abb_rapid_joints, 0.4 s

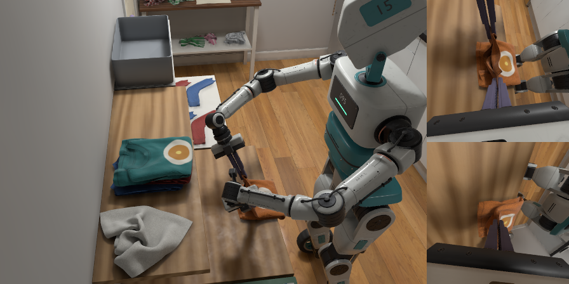R joints 67 22 -80 62 106 -85 -50, 462 -56 850, -39 43 -81, -90 -1 43, 4. L joints 71 28 -88 64 113 -82 -54, 462 97 849, -39 -43 -82, -90 0 43, 4. Torso joints 399. Base. Camera 744 1026 2006, -11 -74 -66, -99 14 0
T_ROB_R: MoveAbsJ [67.2,22.1,-79.8,62.0,106.3,-84.7,-49.5], vmax, fine, tool0;
T_ROB_R: g_MoveTo 4.2;
T_ROB_L: MoveAbsJ [71.2,28.0,-87.9,64.1,113.4,-82.0,-53.6], vmax, fine, tool0;
T_ROB_L: g_MoveTo 4.1;
Set_torso [399.0];
Set_base [0.0,0.0,0.0];

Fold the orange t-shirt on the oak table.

T_ROB_R: MoveAbsJ [66.9,8.3,-80.1,32.7,107.7,-92.4,-62.3], vmax, fine, tool0;
T_ROB_R: g_MoveTo 2.6;
T_ROB_L: MoveAbsJ [68.8,14.6,-87.7,36.5,115.4,-91.1,-65.0], vmax, fine, tool0;
T_ROB_L: g_MoveTo 3.6;
Set_base [-0.2,0.0,0.0];
